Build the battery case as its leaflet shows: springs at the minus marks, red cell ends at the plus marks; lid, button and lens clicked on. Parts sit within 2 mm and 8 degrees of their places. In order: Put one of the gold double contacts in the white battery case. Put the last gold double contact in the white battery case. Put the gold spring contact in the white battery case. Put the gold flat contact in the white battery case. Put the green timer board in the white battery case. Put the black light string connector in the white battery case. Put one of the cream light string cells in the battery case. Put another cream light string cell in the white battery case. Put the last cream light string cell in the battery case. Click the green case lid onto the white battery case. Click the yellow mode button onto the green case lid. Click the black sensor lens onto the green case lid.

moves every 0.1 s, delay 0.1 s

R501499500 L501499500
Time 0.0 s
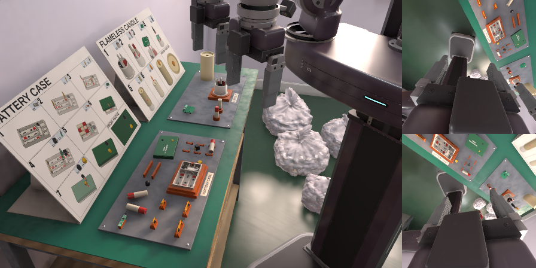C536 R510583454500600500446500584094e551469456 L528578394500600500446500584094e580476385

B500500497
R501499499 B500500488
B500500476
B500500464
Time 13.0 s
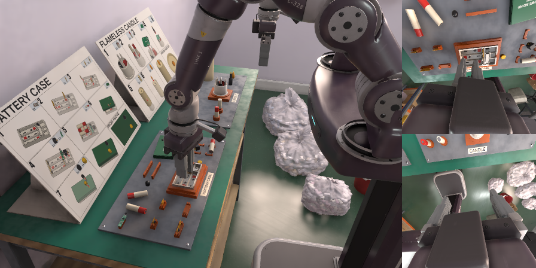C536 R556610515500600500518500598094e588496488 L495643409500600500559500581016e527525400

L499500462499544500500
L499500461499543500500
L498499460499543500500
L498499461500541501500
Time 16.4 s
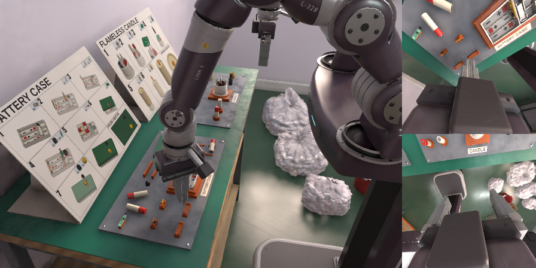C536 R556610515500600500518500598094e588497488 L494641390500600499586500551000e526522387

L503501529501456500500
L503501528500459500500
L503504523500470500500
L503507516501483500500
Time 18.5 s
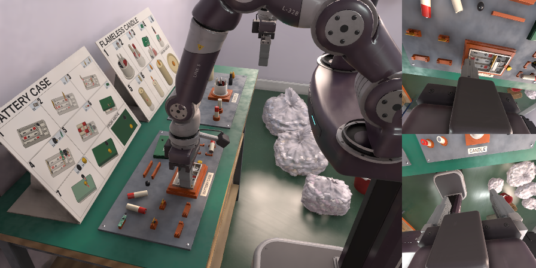C536 R556610515500600500518500598094e589497488 L496649406500600500525500597000e524528399

L501500500500500501508
hold
hold
L501497499
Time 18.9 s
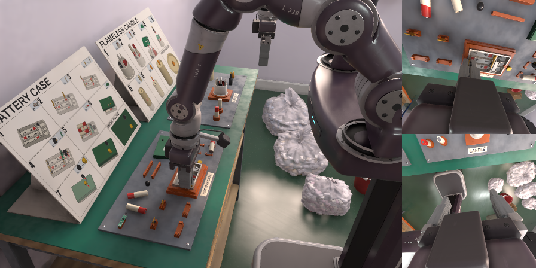C536 R556610515500600500518500598094e589497488 L496649406500600500525500597006e524528399

L501495499
L499491497500504500510
L496487493500510500500
L492486488500519500500
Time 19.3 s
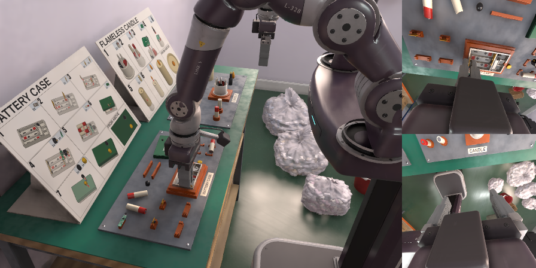C536 R556610515500600500518500598094e589497488 L495646405500600500531500595016e525526398

L489490483500530500500
L488494480500537500500
L487497479500540500500
L487498479500541500500
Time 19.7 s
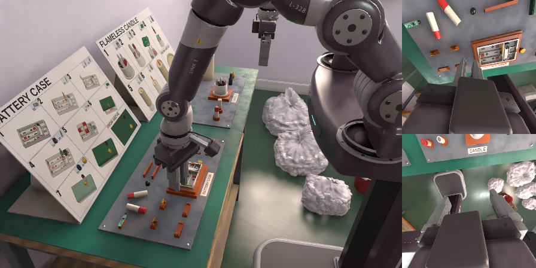C536 R556610515500600500518500598094e589497488 L491643398500600500567500574016e525525393

L486499480499541500500
L486499480499540501500
L487500480500540501500
L487500479500539500500
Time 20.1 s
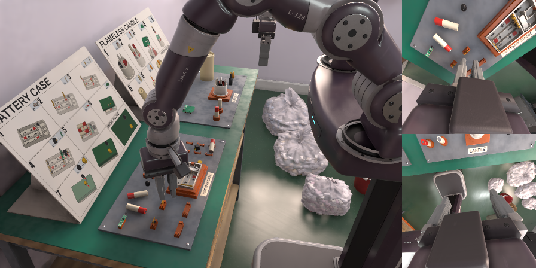C536 R556610515500600500518500598094e589497488 L484643389500600501598500518016e522527386

L487500478499538500500
L490503482499529501500
L493506487500517501500
L496507493
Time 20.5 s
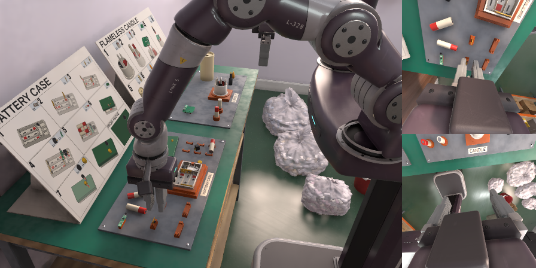C536 R556610514500600500518500598094e589497488 L480644382500600500598500478016e520529383

L498507497
L500505499
L501502500
hold
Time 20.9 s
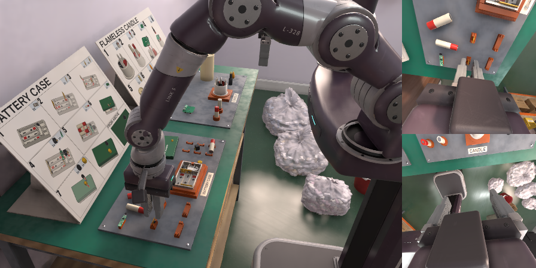C536 R556610514500600500518500598094e589497488 L479647381500600500597500476016e519532381

hold
L501504500
L501509500500501500500
L501509500
L501506500
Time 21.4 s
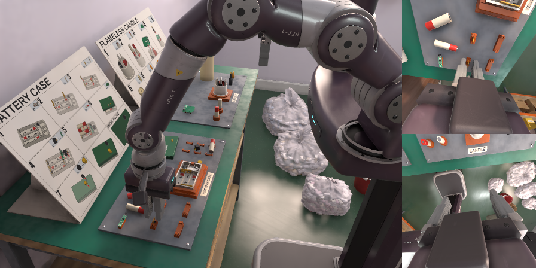C536 R556610514500600500518500598094e589497488 L479649381500600500597500475016e518534381

hold
L501500500500500501484
hold
hold
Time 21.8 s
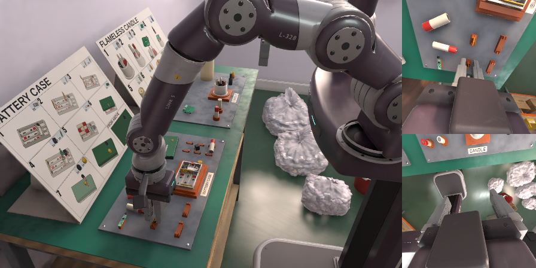C536 R556610514500600500518500598094e589497488 L479650381500600500597500475008e517535381

hold
L501498500
L501492500
L501486501500498500500
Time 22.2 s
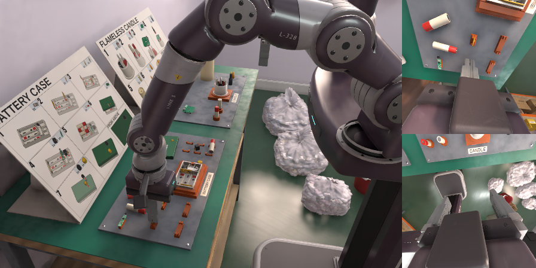C536 R556610514500600500518500598094e589497488 L479650381499600500597501475000e518535381

L503481506500488500500
L506480513500476499500
L507485519500465499500
L508492523500459500500
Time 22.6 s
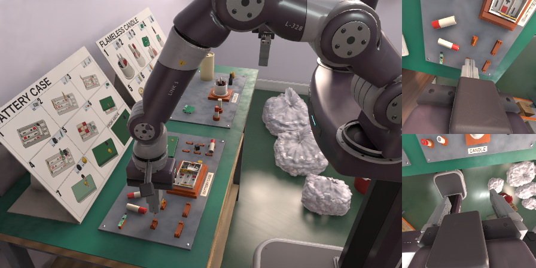C536 R556610514500600500518500598094e589497488 L480644384499600500600501492000e520529383

L509497525500456500500
L510499525501455500500
L510499525501455500500
L510499525501456500500
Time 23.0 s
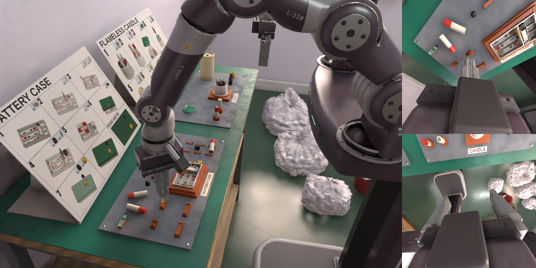C536 R556610515500600500518500598094e589497488 L483642395499600500581501558000e523527391

L510500525501456500500
L510501524501458500500
L508504519501470499500
L505507514500483499500
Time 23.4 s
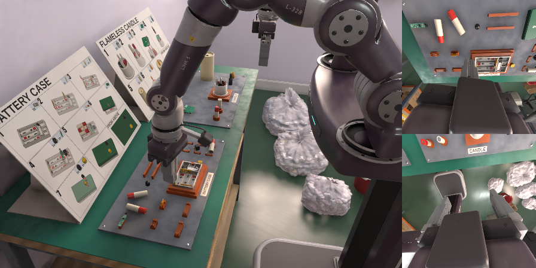C536 R556610515500600500518500598094e589497488 L487642404499600500539501592000e524526396

L503507507500493500500
L502506503
L501503500
hold
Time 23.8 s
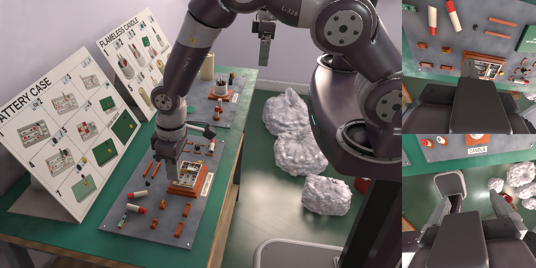C536 R556610515500600500518500598094e589497488 L488645408500600500525500597000e524529399

hold
hold
L500500499
L499500499
L499501499
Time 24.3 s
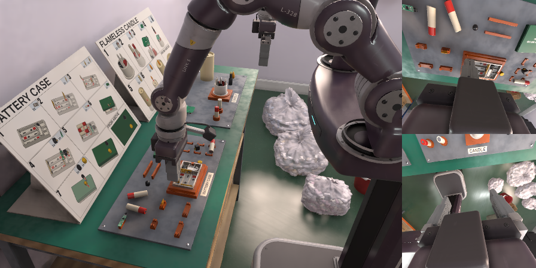C536 R556610515500600500518500598094e589497488 L488646408500600500525500597000e524529399

L500503499
L501504499
L501505499
L501505500
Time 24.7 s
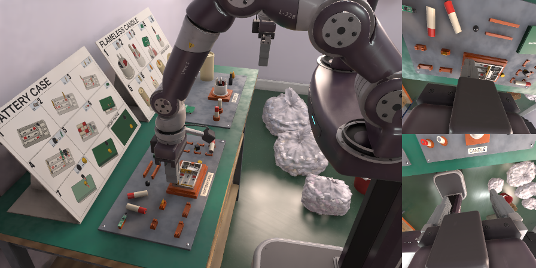C536 R556610515500600500518500598094e589497488 L487647408500600500525500597000e523530399

L501505500
L501503500
hold
hold
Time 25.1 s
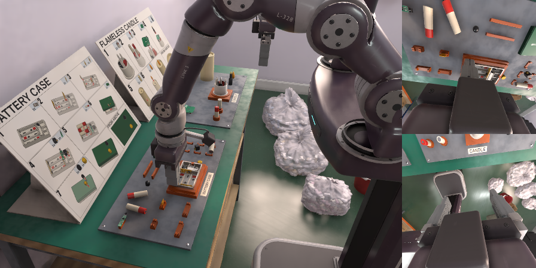C536 R556610515500600500518500598094e589497488 L487649408500600500525500597000e522532399

hold
L501499500500500500514
L501499500500500500508
hold
hold
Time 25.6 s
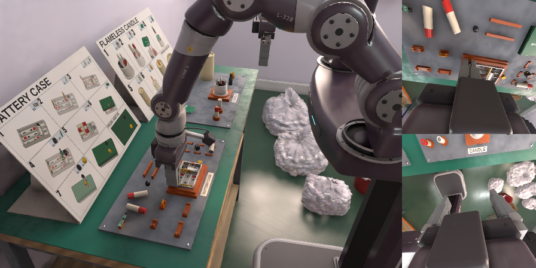C536 R556610515500600500518500598094e589497488 L488649408500600500525500597006e522532399

L501498499
L501495499
L500491497501494500510
L498487494501483500500
L497487490500471500500
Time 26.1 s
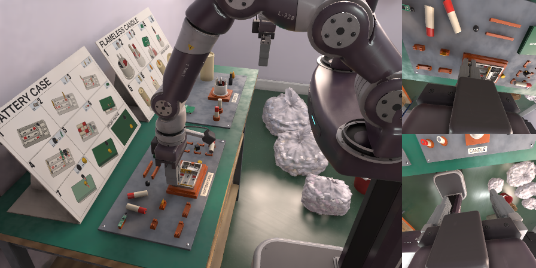C536 R556610515500600500518500598094e589497488 L488647408500600500522500598013e523530399

L496490488500463500500
L495493486500458500500
L494496485500457500500
L495498484500457500500
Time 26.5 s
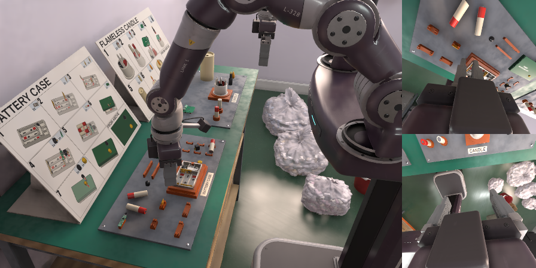C536 R556610515500600500518500598094e589497488 L486643403500600500473500596016e523528395

L496499484500457500500
L496499485500457500500
L495500485500457500500
L495502486500463500500
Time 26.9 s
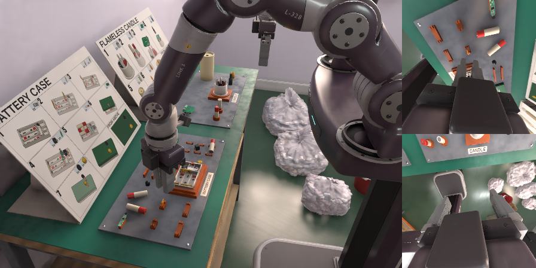C536 R556610515500600500518500598094e589497488 L483643397500600500422500562016e522528391

L496505488500473500500
L498508492500485500500
L500508496500494500500
L501505498
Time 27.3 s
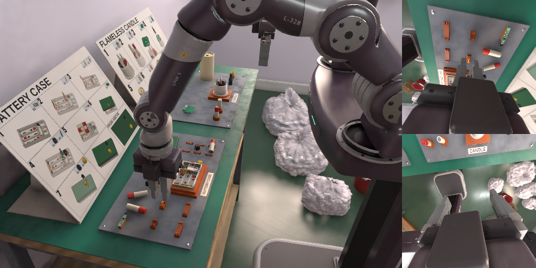C536 R556610514500600500518500598094e589497488 L482645392500600500403500526016e521530388

L501501499500500501500
hold
L501499500
hold
